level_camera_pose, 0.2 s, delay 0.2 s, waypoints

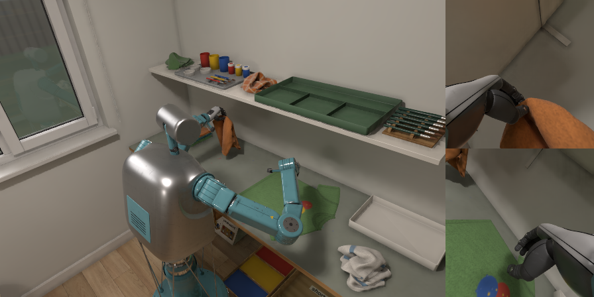R 260 922 1175, 9 98 19, 45 -21 87, 33, tips 15 23 124, 21 70 125, 4 71 125. L -68 791 1640, 46 67 58, -42 74 -53, 0, tips 21 -43 122, 22 -59 126, 4 -56 125. Base. Camera 1875, -5 52 85, 100 9 0
R565730544509598519545479587033t500500500i500500500m500500500 L483698660546567558458574447000t500500500i500500500m500500500 B500500500

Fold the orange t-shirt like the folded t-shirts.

Ri500500501 L485698660550567555455574450000t500468481i498528486m501513493
